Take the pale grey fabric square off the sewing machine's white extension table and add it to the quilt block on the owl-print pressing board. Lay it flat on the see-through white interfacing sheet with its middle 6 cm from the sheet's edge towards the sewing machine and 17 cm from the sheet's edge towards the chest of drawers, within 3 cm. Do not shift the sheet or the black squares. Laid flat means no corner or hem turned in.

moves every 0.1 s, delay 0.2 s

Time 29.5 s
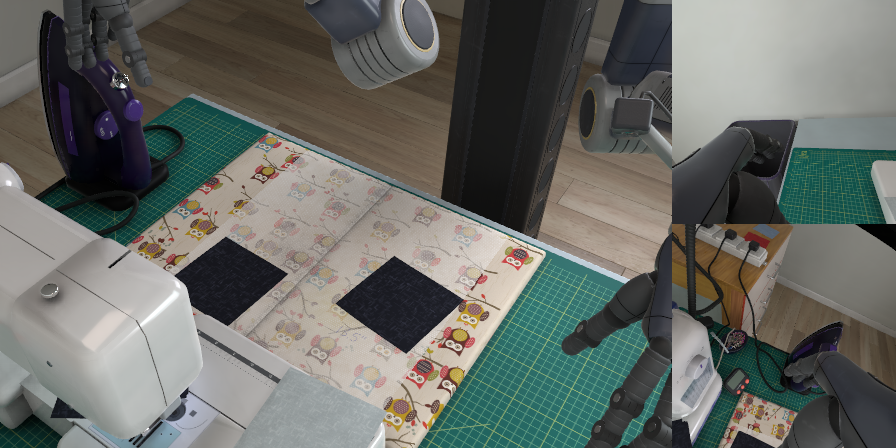C544 R442599410501595470426521564096t515488623i521606624m504606625r487607622l472604602e513600425 L547618324448584485510524597096t515512623i521394624m504394625r487393622l472396602e584624422

R500500501 L500499501
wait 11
L492505508496501498500t500495501i500504501m500505500r500505500l500503502e516498513
L484511516492502496500t500489501i500512501m500512500r500512500l500509505
L474519526486504492500t500488501i500514501m500512500r500512500
L468524533481505489500t500487500i500511500m500512500r500512500l501509504
L463525538477507488500t500488500i500511500m500512500r500512500l501510503
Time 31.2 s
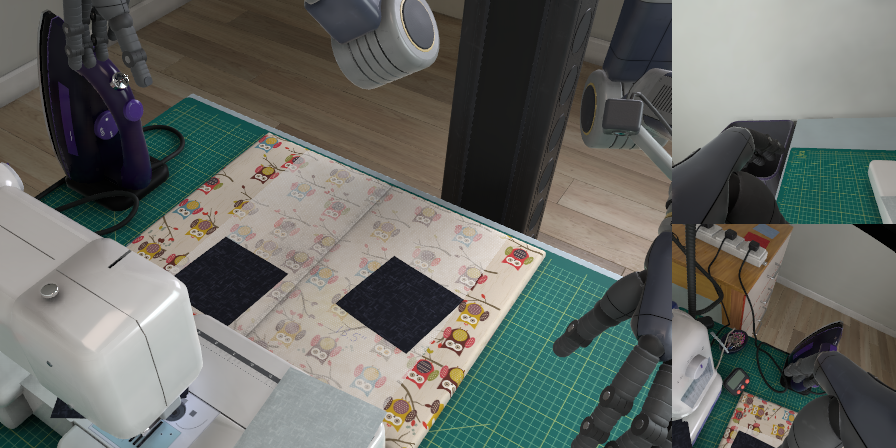C544 R442599410501596470426521564096t515488623i521606624m504606625r487607622l472604602e513600425 L545619326447584485511525596091t515506624i521400626m504400625r487399622l472399604e586623425

L462523538479508490500t500488500i500511500m500512500r500512500l501510502
L467522533484506492500t500487500i500511500m500512500r500512500l500512501
L470521528486505493500t500489500i500512500m500512500r500512500l500512500e500495517
R499500501 L473519525488505493500t500491500i500505500m500507500r500506500l500510500e493496517
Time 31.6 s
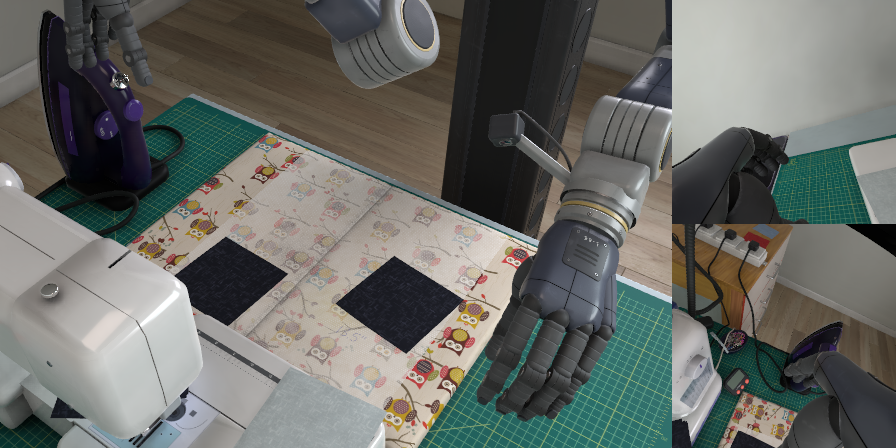C544 R442599410501595470426521564096t515488623i521606624m504606625r487607622l472604602e513600425 L530631340459584464524548584056t515489624i521418626m504417625r488417622l473415609e608616440

L478516522489504494500t500498500i500506500m500505500r500505500l500504500e487497519
L480515520490503495500t500498500m500503500r500503500l500502500e482497521
L478517519491503496500t500498499i500503499m500501499e480498517
L475518517492503496500t500499500i500501500m500501500l500500499e486501505
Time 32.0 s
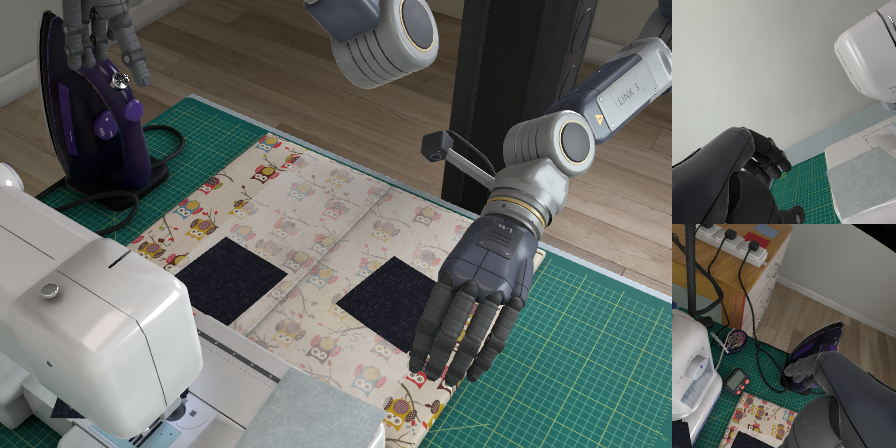C544 R442599410501596470426521564096t515488623i521606624m504606625r487607622l472604602e513600425 L520638349464580453534558574038t515479625i521427626m504427625r488426622l473426609e605615446

L474518512495502497500t500497500i500502500m500501500l500501500e493506490
L475517507t500493499i500504499m500503500e495510480
L477515504t500499500i500499500m500501500e495510479
L480513503i500498500e494509480
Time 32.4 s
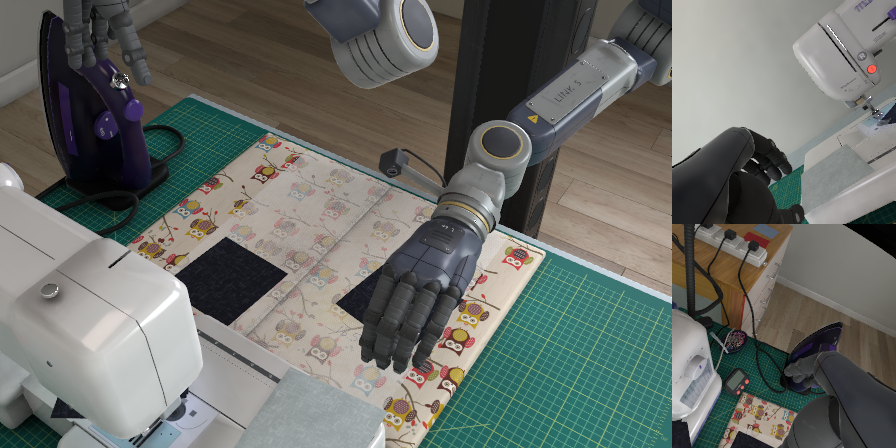C544 R442599411501595470426521564096t515488623i521606624m504606625r487607622l472604602e513600425 L510646356467577445540564566033t515478624i521430626m504429625r488428622l473426609e599615449

L488508502499500500500e495506487
L495503502m500499500
L500500501t500501500
hold
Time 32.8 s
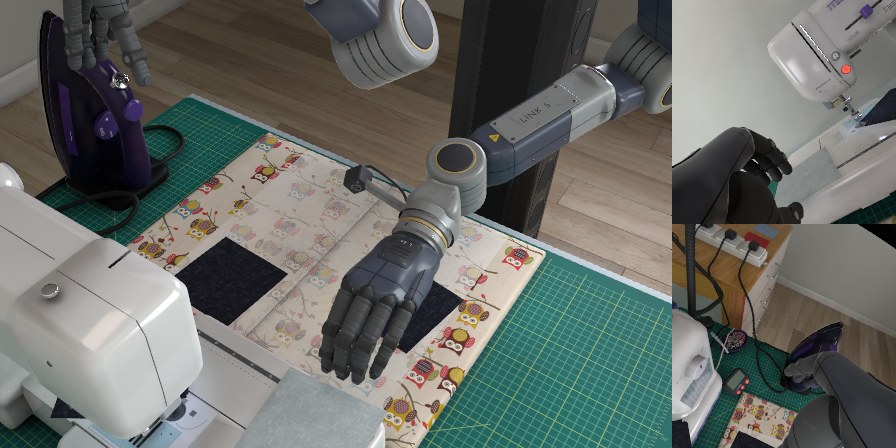C544 R442599410501596470426521564096t515488623i521606624m504606625r487607622l472604602e513600425 L501652357467576445540565565031t515476624i521430625m504430625r488428622l473427609e597619441

hold
hold
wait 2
L500499502
hold
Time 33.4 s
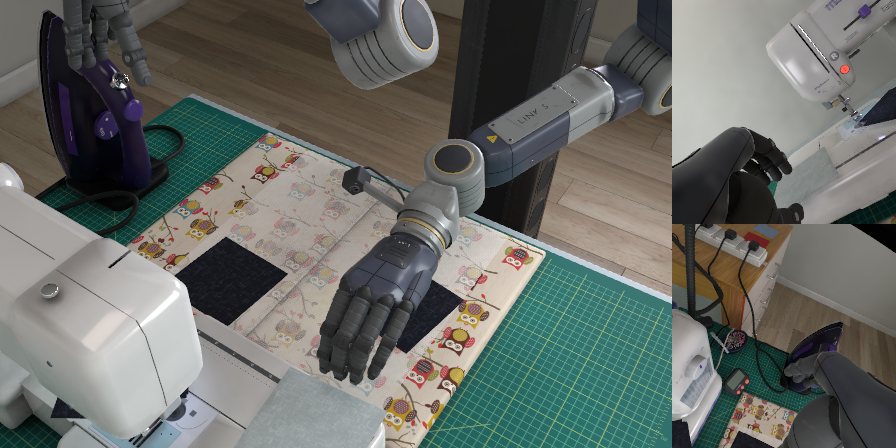C544 R442599410501595470426521564096t515488623i521606624m504606625r487607622l472604602e513600425 L501652357467576445540565565033t515477624i521430625m504429625r488428622l473427609e597619440

hold
L499507497
L497513493
L496514492
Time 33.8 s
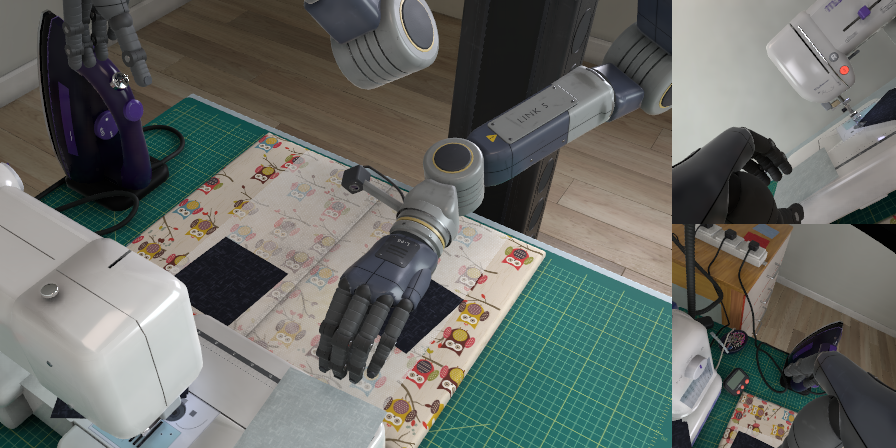C544 R442599410501595470426521564096t515488623i521606624m504606625r487607622l472604602e513600425 L501652357467576445540565565033t515477624i521430625m504429625r488428622l473427609e597619440

L497513494
L498512496
L499510498
L500506499
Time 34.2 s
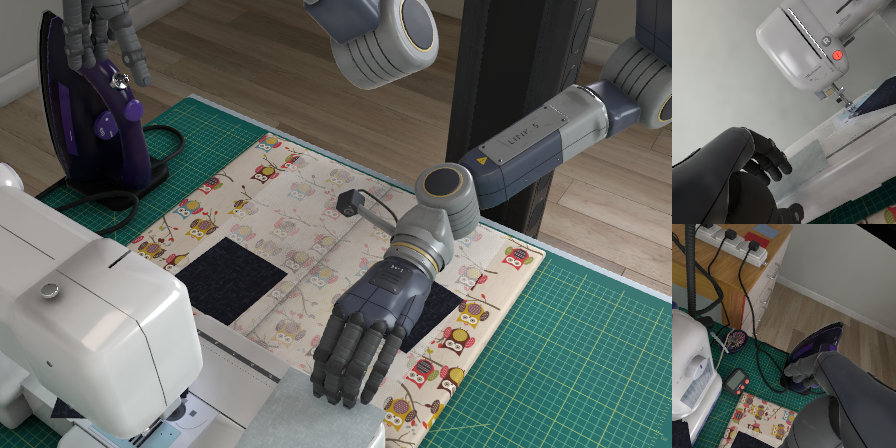C544 R442599410501595470426521564096t515488623i521606624m504606625r487607622l472604602e513600425 L499660354467576445540565565033t515477624i521430625m504429625r488428622l473427609e595621435

hold
hold
L501500502t500496500i500503500m500504500r500504500l500504500
Lt500495500i500504500m500505500r500505500
L502500503i500505500r500505500l500505500
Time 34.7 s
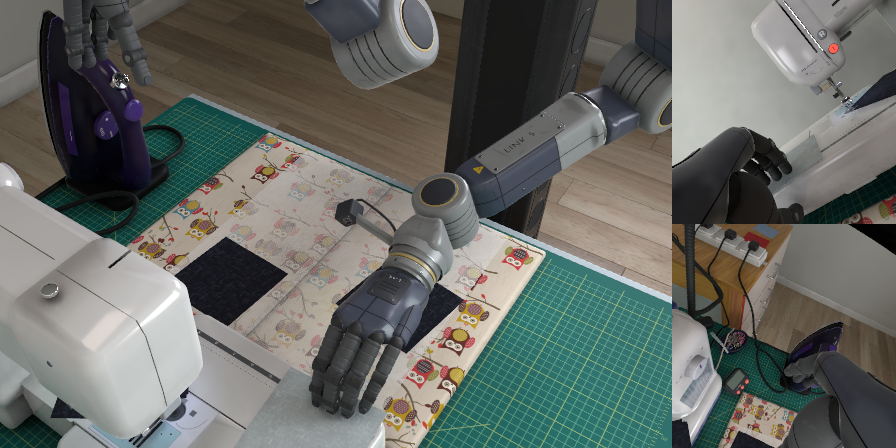C544 R442599410501595470426521564096t515488623i521606624m504606625r487607622l472604602e513600425 L499661353467576445540565565032t515476624i521430625m504429625r488429622l473428609e595621434

L503500504501500500500t500496500i500505500m500506500r500505500l500505500
L503500505t500496500i500505500m500506500r500505500l500505500
L503501505i500506500m500506499r500505500l500505500
L503500505t500497500i500506500m500507499r500505500l500506500
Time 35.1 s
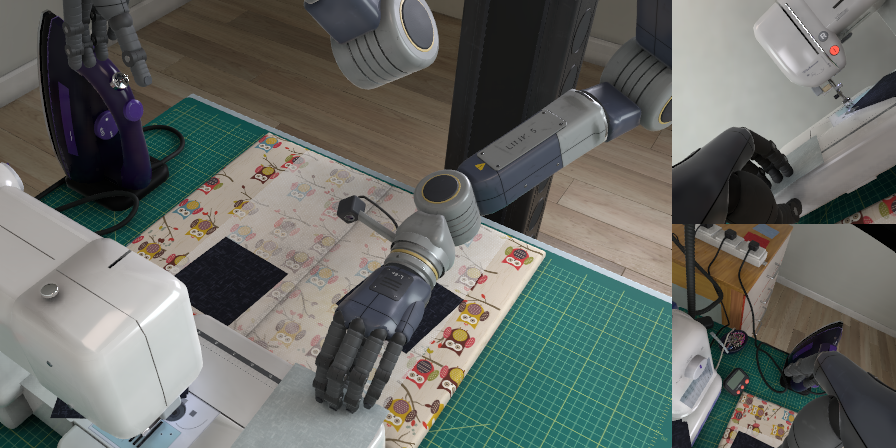C544 R442599410501595470426521564096t515488623i521606624m504606625r487607622l472604602e513600425 L500660354466576445539565565023t515471624i521433626m504432626r488435622l472434609e595621435

L503500506t500497500i500507499m500502499r500505500l500506500
L503500505t500496500i500508499r500505500l500506500
L503499505t500496500i500508499r500505500l500506500
L502499504t500496500i500502499r500505500l500506500
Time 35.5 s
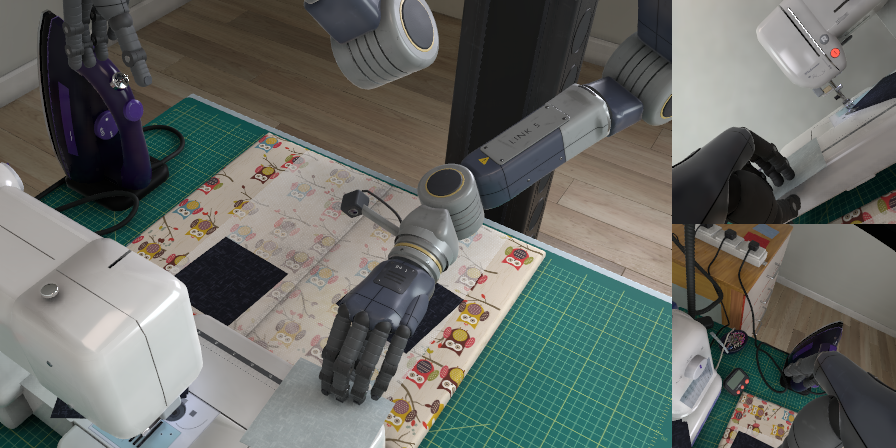C544 R442599410501595470426521564096t515488623i521606624m504606625r487607622l472604602e513600425 L501660356466576445539565565015t515467624i521438626m504436625r488442622l472442609e596620437

L501500503t500496500r500505500l500506500
L501499503t500496500r500506500l500505500
Lt500496500r500506500
L501498501t500496500
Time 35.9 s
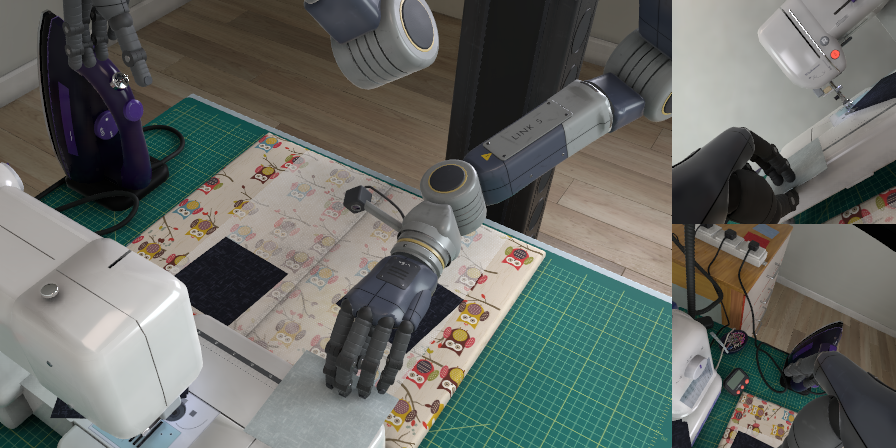C544 R442599410501595470426521564096t515488623i521606624m504606625r487607622l472604602e513600425 L501659357467577445540564566009t515462624i521440625m504435625r487449622l472449610e597620438

L501498501t499496500
L501498502t499495500
L501497502t500495500
L501496502t500496500
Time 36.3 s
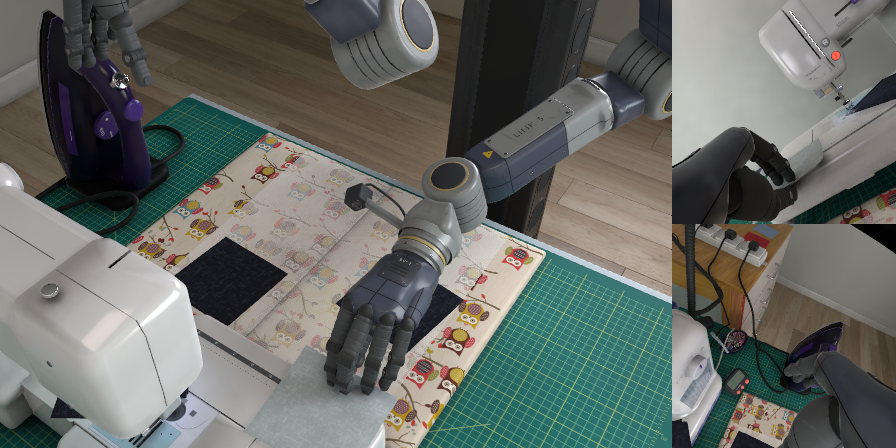C544 R442599410501595470426521564096t515488623i521606624m504606625r487607622l472604602e513600425 L502659357467577445540564566004t515457624i521440625m504435625r487453622l472451610e597620439

L501495501t501498499i500502500m500502500r500490500l501490500
L501495501t501494497i499506499m500505499r500491500l501491500
Lt501492497r500494500l500495500
L500500501
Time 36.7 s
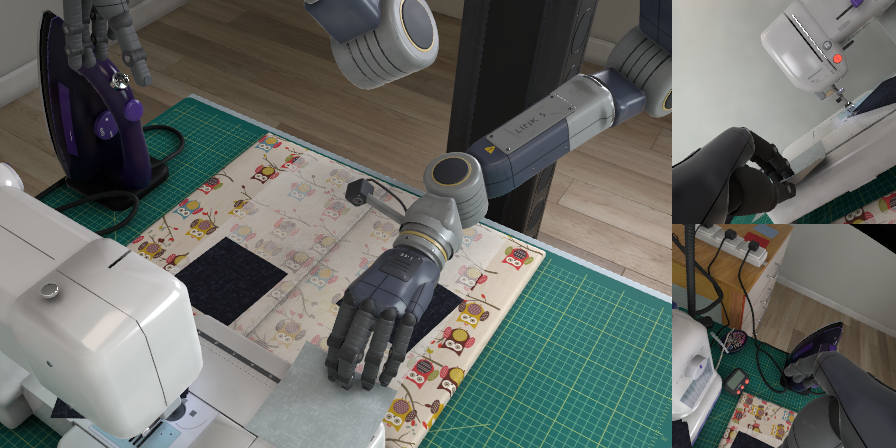C544 R442599410501595470426521564096t515488623i521606624m504606625r487607622l472604602e513600425 L502657358467577445540564566000t515454624i521441625m504436625r487448622l472446610e597619439

hold
Li500506498
L501498501
L503490504
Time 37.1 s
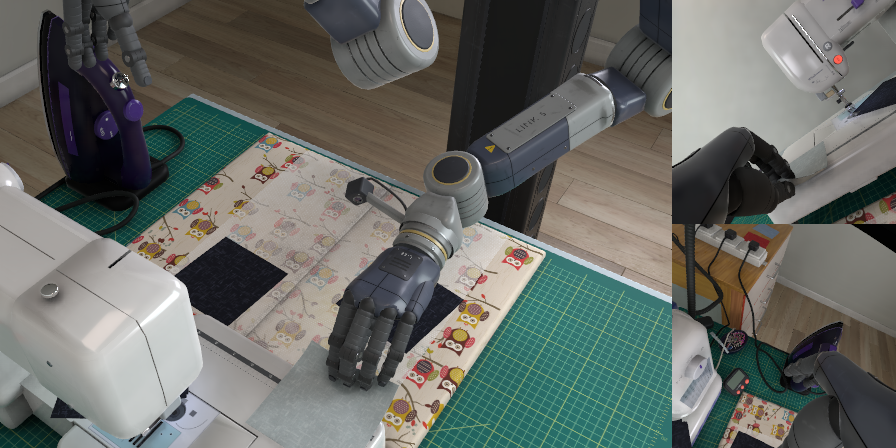C544 R442599410501595470426521564096t515488623i521606624m504606625r487607622l472604602e513600425 L502657358467577445540564566000t515453624i521441626m504440624r487445622l472444610e597619440

L505481509
L504477514499501500500
L501477518498502501500e505492515
L492481524497503502500e505495508
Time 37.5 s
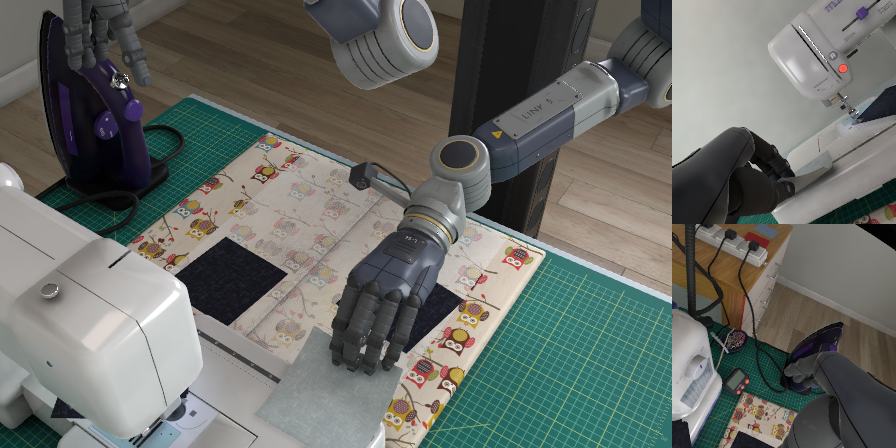C544 R442599410501595470426521564096t515488623i521606624m504606625r487607622l472604602e513600425 L503652360466577445540564565000t515453624i521441626m504440624r487445622l472444610e598618443

L483486529496505503500e506499498
L478490531496506503500
L477493529496505502500
L477497524
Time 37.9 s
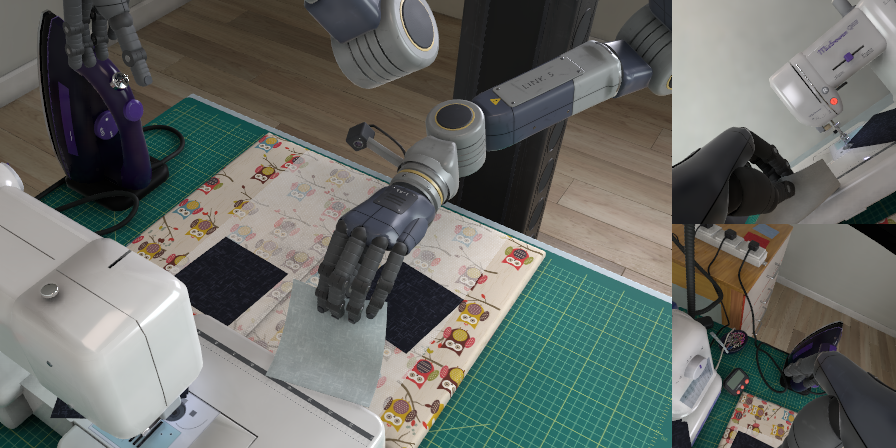C544 R442599410501595470426521564096t515488623i521606624m504606625r487607622l472604602e513600425 L498644371461573444542569560000t515453624i521441626m504440624r487445622l472444610e601616446

L476500519499501501500
L475502516500501501500
L476504515e482510474
L481509514e484508474
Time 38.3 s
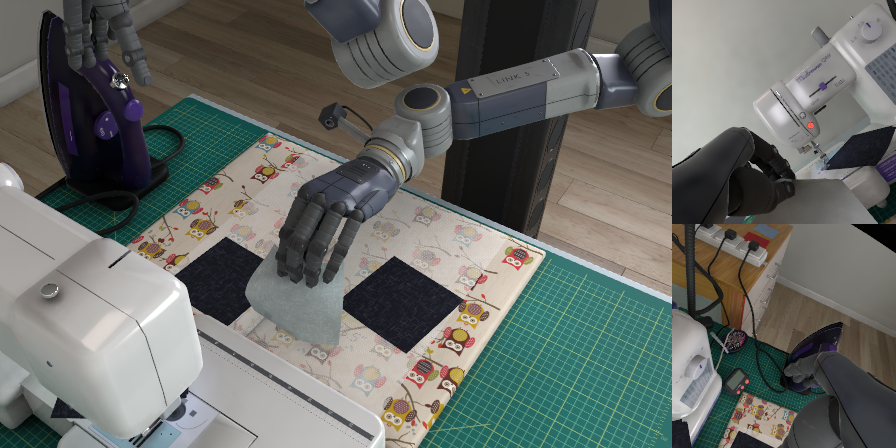C544 R442599410501595470426521564096t515488623i521606624m504606625r487607622l472604602e513600425 L486643382457570443542571556000t515453624i521441626m504440624r487445622l472444610e597620436

L489515513
L499518514501500499500
L507519514502500498500
L510519516503500498500
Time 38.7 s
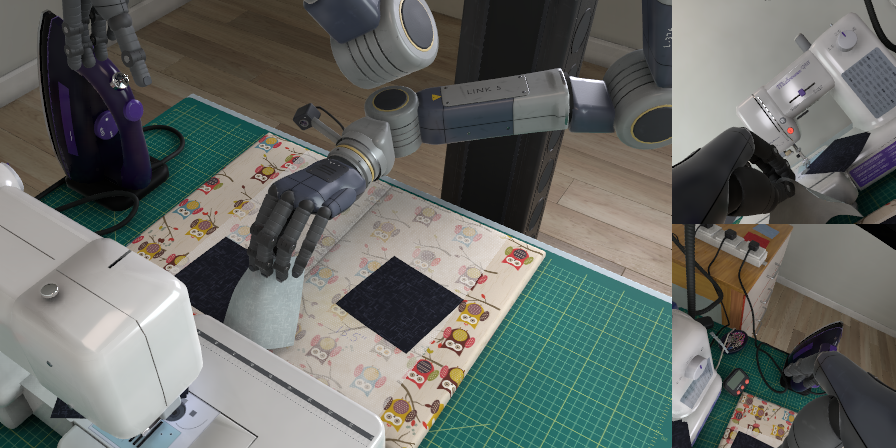C544 R441599410501595470426521564096t515488623i521606624m504606625r487607622l472604602e513600425 L480648387457571444542571556000t515452624i521441626m504440624r487445622l472444610e592622428

L511519517504500497500
L510520514505500496500
L509522513506500496500
L507521510506500496500
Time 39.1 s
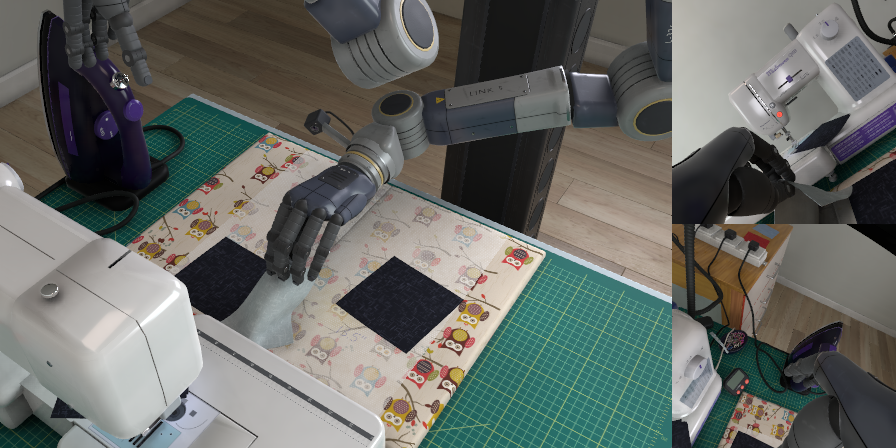C544 R442599411501595470426521564096t515488623i521606624m504606625r487607622l472604602e513600425 L485657394460575447545566560000t515452624i521441626m504440624r487445622l472444610e594622431

L506519508505500496500e501499507
L505516506505500496500
L504513505504500497500
L502508503502500498500
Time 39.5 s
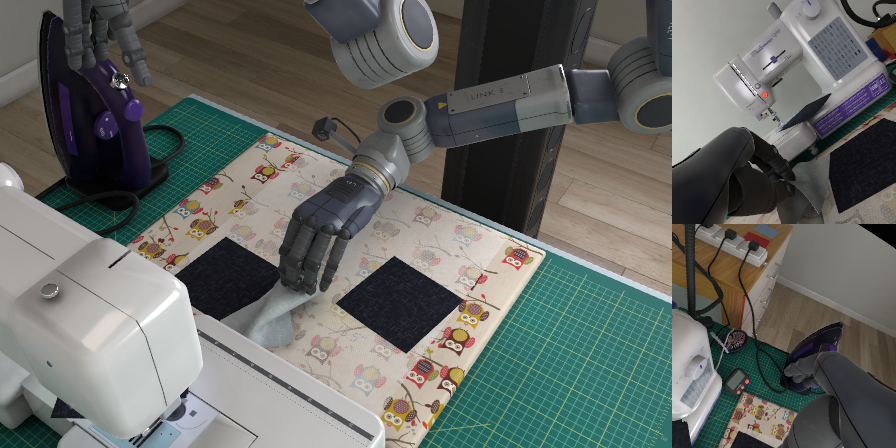C544 R442599410501595470426521564096t515488623i521606624m504606625r487607622l472604602e513600425 L488667398465582454549558565000t515452624i521441626m504440624r487445622l472444610e595621434

hold
hold
hold
L499489498498500503500
L496479495495500505500
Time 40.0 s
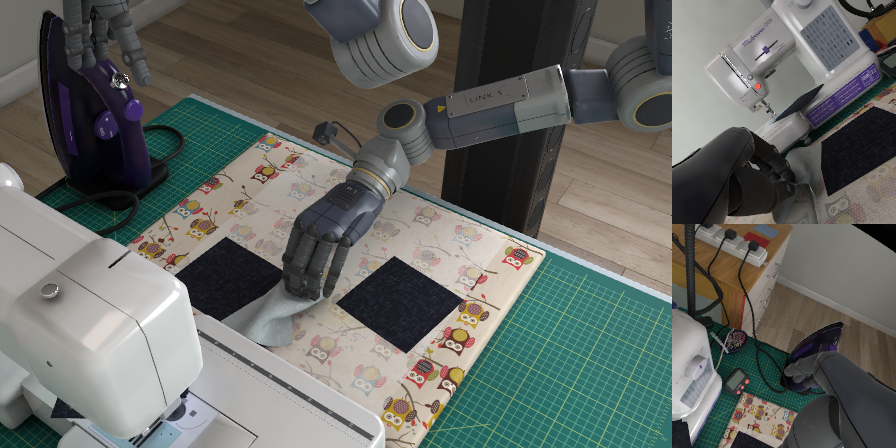C544 R442599410501595470426521564096t515488623i521606624m504606625r487607622l472604602e513600425 L488670399467584456550555567000t515452624i521441626m504440624r487445622l472444610e595621434

L494475492493500505500
L493474489493500505500
L492475487493500505500
L490476486494500504500
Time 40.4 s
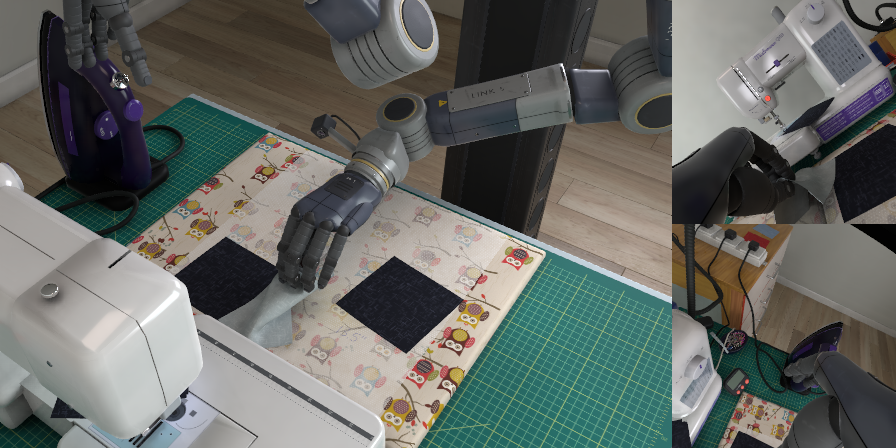C544 R442599410501595470426521564096t515488623i521606624m504606625r487607622l472604602e513600425 L486662396463579451547561563000t515452624i521441626m504440624r487445622l472444610e595621433

L489477485496500503500
L490478485497500503500e493502490
L493480489
L496483495
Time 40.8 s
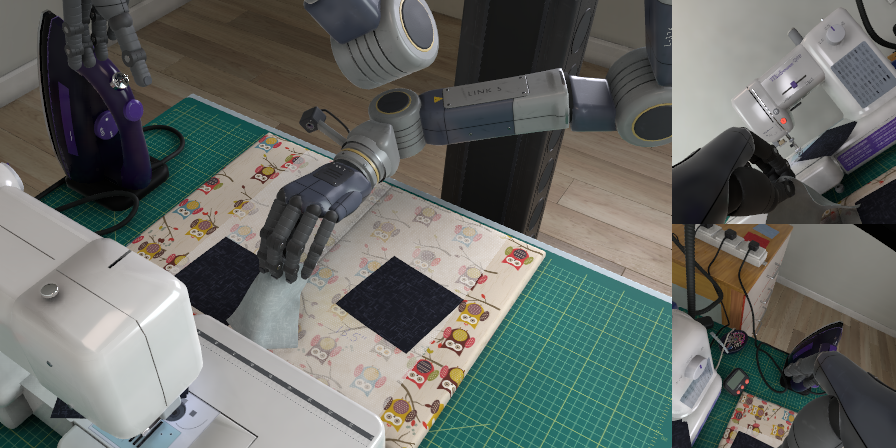C544 R442599410501595470426521564096t515488623i521606624m504606625r487607622l472604602e513600425 L482651390458572445543569558000t515452624i521441626m504440624r487445622l472444610e593623428

L499489499
hold
hold
hold
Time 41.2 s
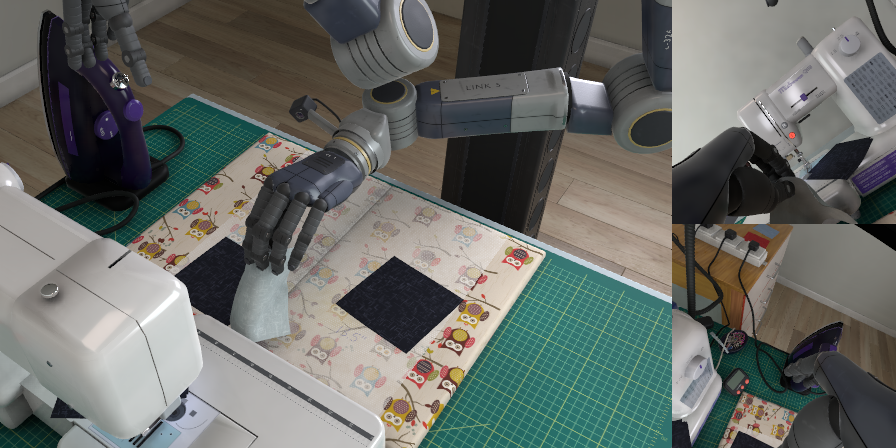C544 R442599410501595470426521564096t515488623i521606624m504606625r487607622l472604602e513600425 L479644386457571444542571557000t515452624i521441626m504440624r487445622l472444610e592623427

hold
hold
hold
hold
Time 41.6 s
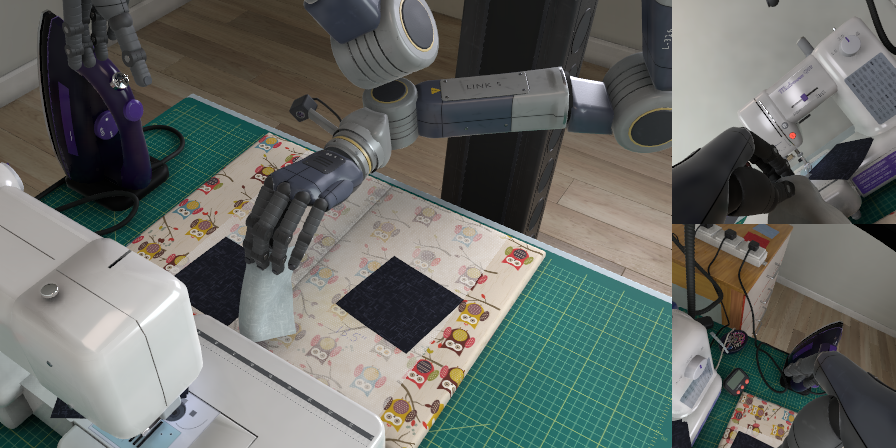C544 R442599410501595470426521564096t515488623i521606624m504606625r487607622l472604602e513600425 L479644386457571444542571557000t515452624i521441626m504440624r487445622l472444610e592623427

hold
hold
hold
hold
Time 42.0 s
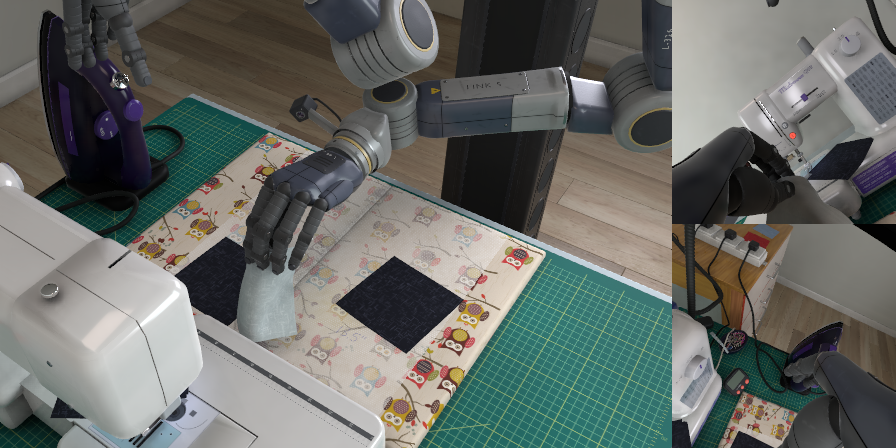C544 R442599410501595470426521564096t515488623i521606624m504606625r487607622l472604602e513600425 L479644386457571444542571557000t515452624i521441626m504440624r487445622l472444610e592623427

hold
hold
hold
hold
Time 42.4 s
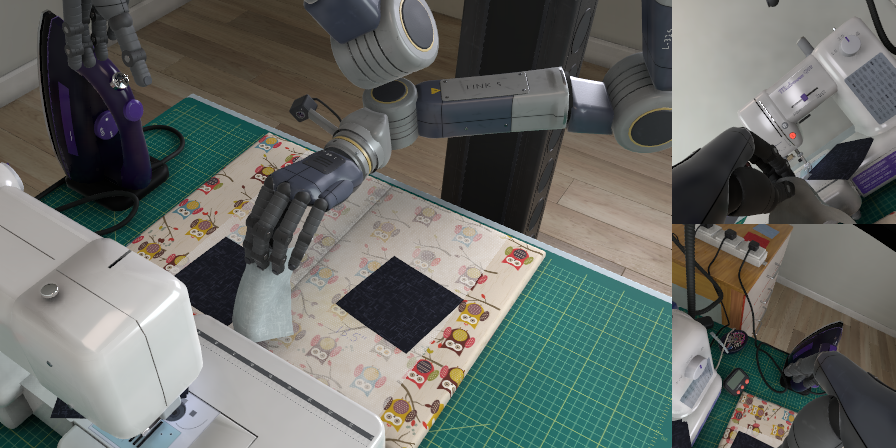C544 R442599410501595470426521564096t515488623i521606624m504606625r487607622l472604602e513600425 L479644386457571444542571557000t515452624i521441626m504440624r487445622l472444610e592623427

hold
hold
hold
hold
hold
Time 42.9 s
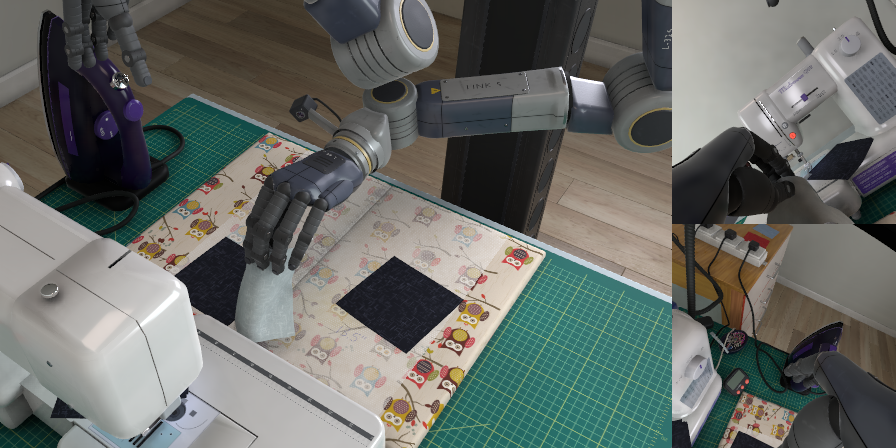C544 R442599410501595470426521564096t515488623i521606624m504606625r487607622l472604602e513600425 L479644386457571444542571557000t515452624i521441626m504440624r487445622l472444610e592623427

hold
L499501499497504497500
L498503497495507494500
L499505497495508493500
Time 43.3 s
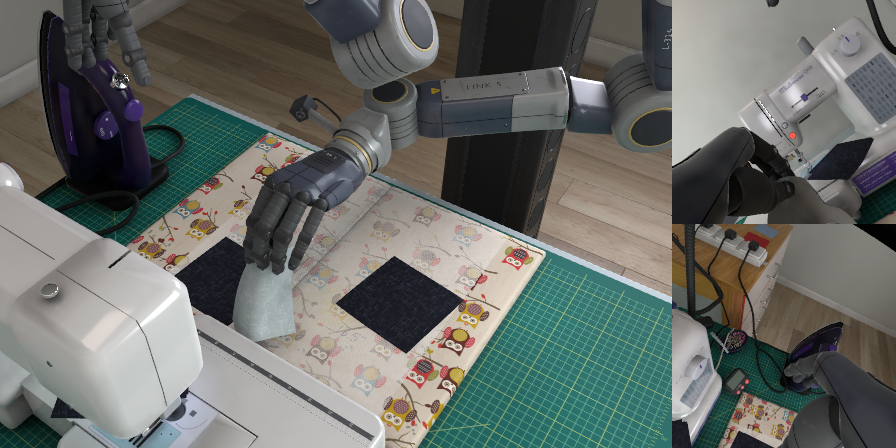C544 R442599410501595470426521564096t515488623i521606624m504606625r487607622l472604602e513600425 L479644386457571444543571556000t515452624i521441626m504440624r487445622l472444610e592623427

L499505497495509493500
L498504498495509493500
L499503498495508494500
L500502499497505497500
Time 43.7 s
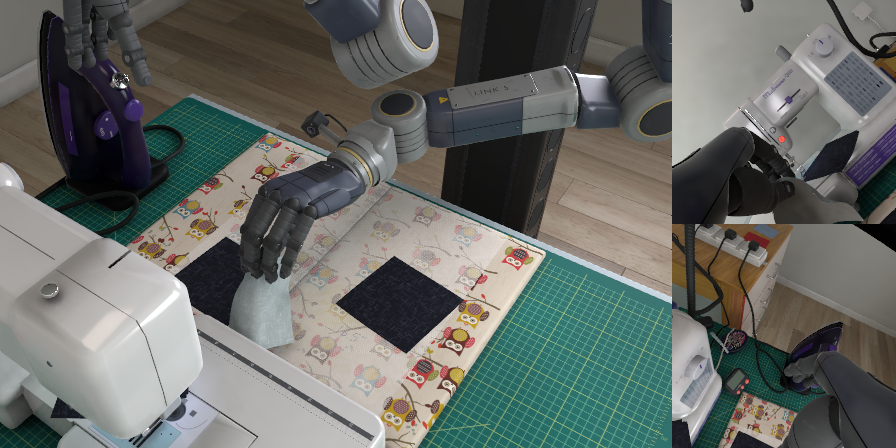C544 R442599410501595470426521564096t515488623i521606624m504606625r487607622l472604602e513600425 L478646384458571443557569544000t515452624i521441626m504440624r487445622l472444610e594622430

hold
L500500500500500500500
hold
hold
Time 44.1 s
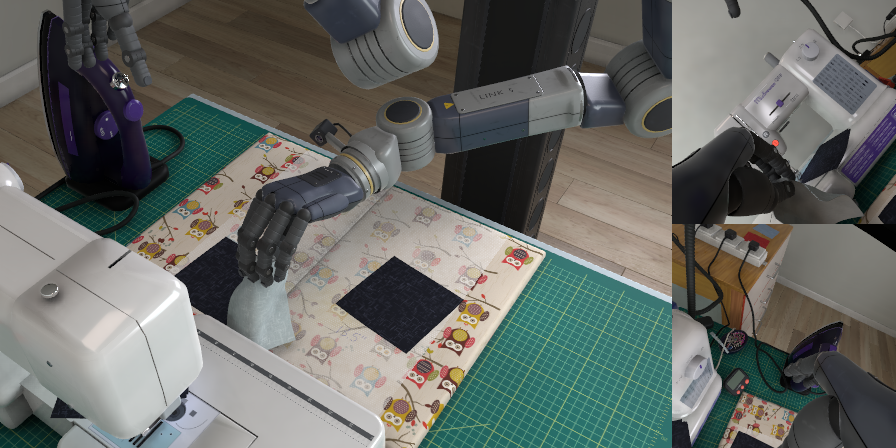C544 R442599410501595470426521564096t515488623i521606624m504606625r487607622l472604602e513600425 L478647384457571444563568538000t515452624i521441626m504440624r487445622l472444610e595622432

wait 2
L504505502500498500500
L508511505501496501500
L509512510502494501500
L508510513502494500500
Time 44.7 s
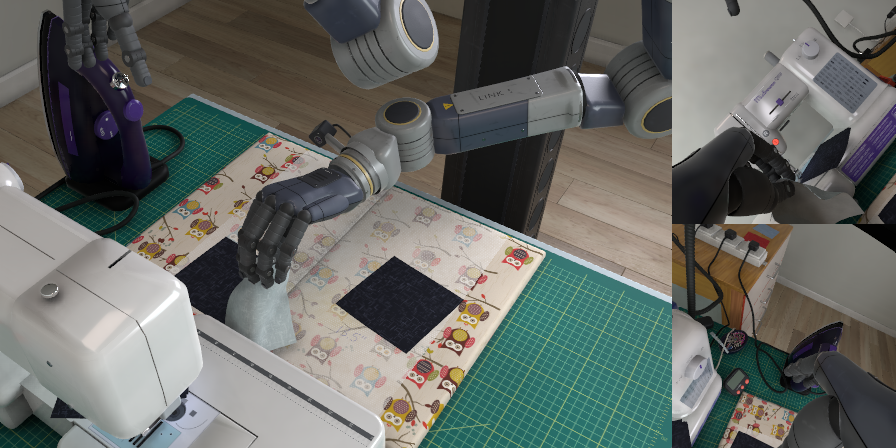C544 R442599410501595470426521564096t515488623i521606624m504606625r487607622l472604602e513600425 L479648384458571443562568539000t515452624i521441626m504440624r487445622l472444610e595622432

L507509515502494499500
L507509517503493499500e497500500
L507509516504493499500
L506511515505493499500
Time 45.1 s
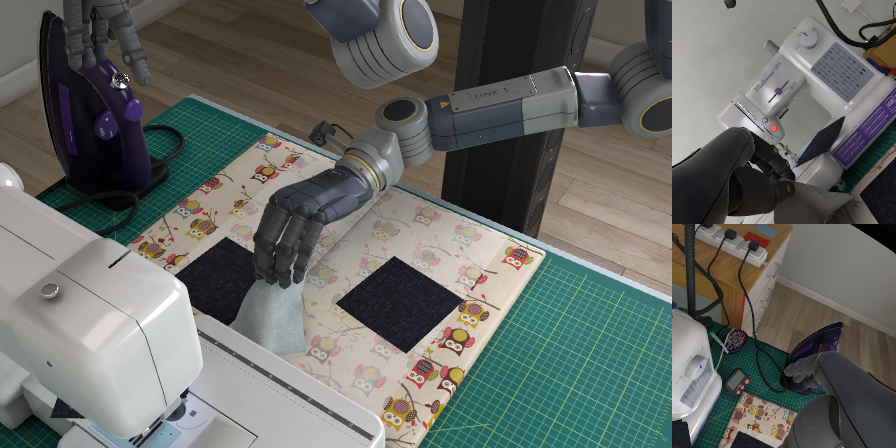C544 R442599410501595470426521564096t515488623i521606624m504606625r487607622l472604602e513600425 L482653389463572442558567546000t515452624i521441626m504440624r487445622l472444610e595622432

L505512514505493500500
L505513512505493500500
L504513511506493500500
L504513510506493500500
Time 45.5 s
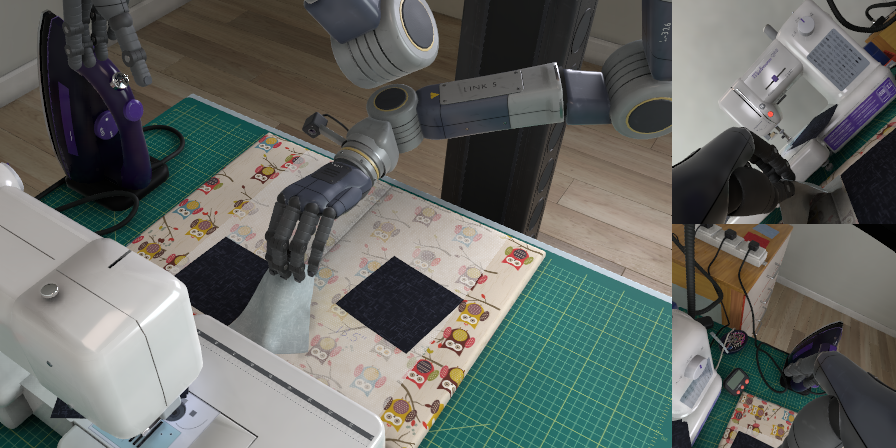C544 R442599410501595470426521564096t515488623i521606624m504606625r487607622l472604602e513600425 L485658395470576443553563557000t515452624i521441626m504440624r487445622l472444610e592622432

L503512509505494500500
L502512508505494500500
L502511506504495500500
L502510504503496500500
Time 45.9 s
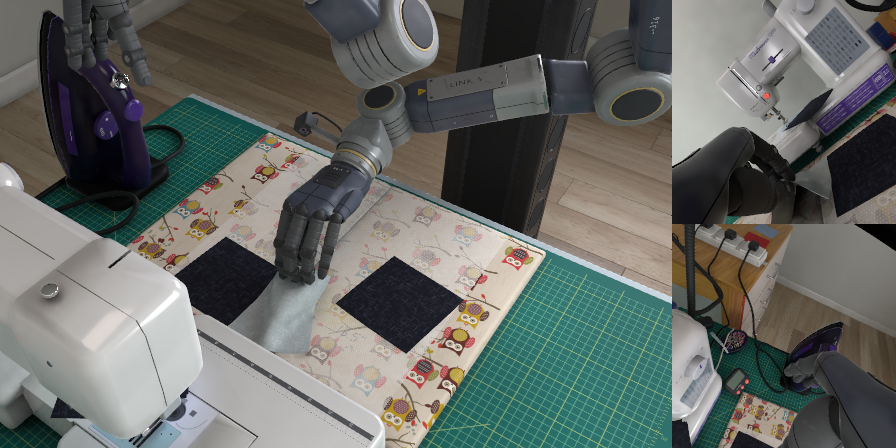C544 R442599410501595470426521564096t515488623i521606624m504606625r487607622l472604602e513600425 L487665400475581447547558567000t515452624i521441626m504440624r487445622l472444610e589621438

L502506503502498500500
L501502501
hold
hold
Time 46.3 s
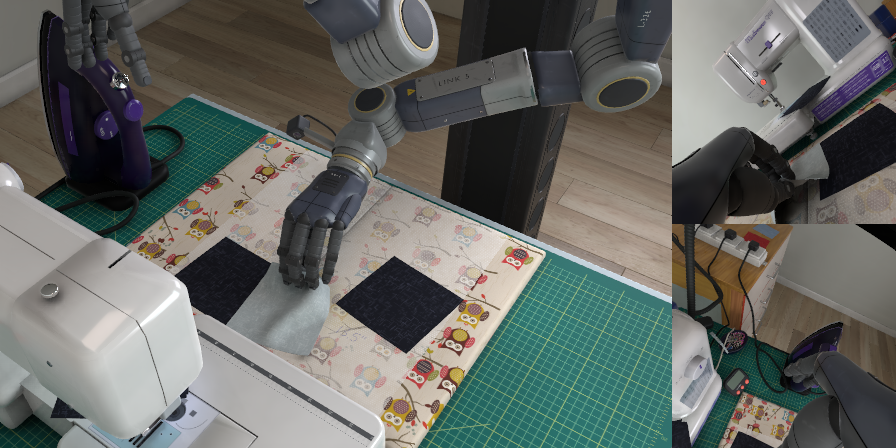C544 R441599410501595470426521564096t515488623i521606624m504606625r487607622l472604602e513600425 L487669402479584450542554572000t515452624i521441626m504440624r487445622l472444610e586619442

L499500502
L497500504
L496500504
L496501504
L498501503
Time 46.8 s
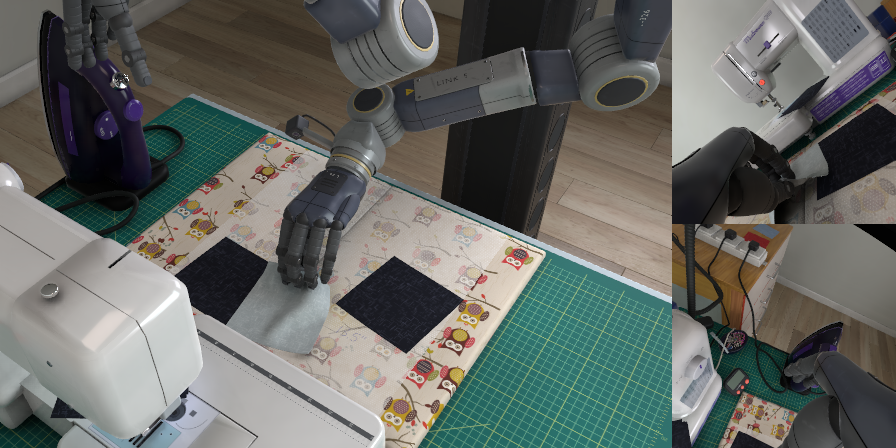C544 R442599410501595470426521564096t515488623i521606624m504606625r487607622l472604602e513600425 L487669402479584450543554572000t515452624i521441626m504440624r487445622l472444610e585619443

hold
hold
hold
L501499501502500500500t501495498i500505498l500499500
